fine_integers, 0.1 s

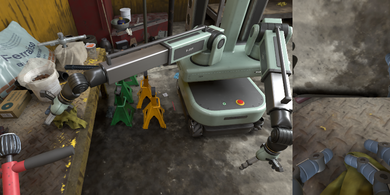R 408 -951 474, 6 -73 -68, -100 -1 -8, 30, tips 0 -21 145, 12 40 147, -12 12 146. L 566 -18 196, 0 0 -100, 0 -100 0, 126, tips 0 75 145, 12 -74 147, -12 -74 147. Camera 916 -546 1024, -73 3 -68, 8 100 -4
40810,-95055,47383,17322,-17877,8430,2993,0,-2077,14516,1151,4047,14667,-1151,1205,14643,56628,-1812,19581,-31407,1,-3,12610,0,7515,14544,1152,-7410,14652,-1151,-7409,14652

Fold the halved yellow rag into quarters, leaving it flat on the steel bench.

40703,-95110,47101,17329,-17926,8379,3651,0,-2090,14514,1151,4074,14669,-1151,2462,15026,56627,-1825,19576,-31411,3,-1,12610,0,7516,14544,1151,-7410,14652,-1152,-7409,14652
